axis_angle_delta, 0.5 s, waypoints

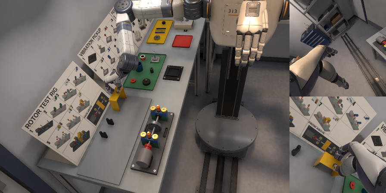R 413 -570 113, 0 -5 -100, 1 -100 5, 15, tips 16 34 123, 23 64 125, 6 64 124, -10 40 66, -21 39 59. L 508 -7 487, 0 0 -100, -100 0 0, 96, tips 15 12 123, 21 -106 124, 4 -106 125, -13 -107 122, -28 -104 102. Base. Camera 1126 -37 948, -61 -32 -73, -30 94 -16

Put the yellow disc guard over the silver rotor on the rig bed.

right position: 0.0 -0.1 -0.5; rotation: -0.83 0.56 -0.02 0.2; gripper: 2.4; thumb: -0.1 -0.7 0.1; index: 0.1 0.1 0.1; middle: 0.0 0.1 0.1; ring: 0.0 0.0 0.0; little: 0.1 0.0 0.0
left position: 0.0 0.0 0.0
base: 0.0 0.0 0.0
